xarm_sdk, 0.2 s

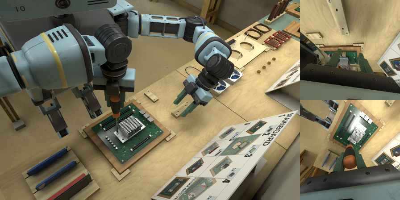R 417 -11 214, 1 -2 -100, 68 74 0, 29. L 501 226 94, -19 -50 -85, 94 -35 0, 53. Base. Camera 779 -249 721, -45 49 -75, 66 74 8
right.set_servo_cartesian([416.5, -10.8, 214.0, -179.8, 1.3, 137.5])
right.set_gripper_position(223)
left.set_servo_cartesian([501.2, 225.6, 93.7, 179.9, 32.2, 69.2])
left.set_gripper_position(406)
base.move(0.0, 0.0, 0.0)

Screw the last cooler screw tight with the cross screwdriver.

right.set_servo_cartesian([416.2, -9.9, 214.0, -179.8, 1.3, 159.5])
right.set_gripper_position(0)
left.set_servo_cartesian([501.3, 225.7, 93.3, 179.9, 32.2, 69.2])
base.move(0.1, 0.0, 0.0)
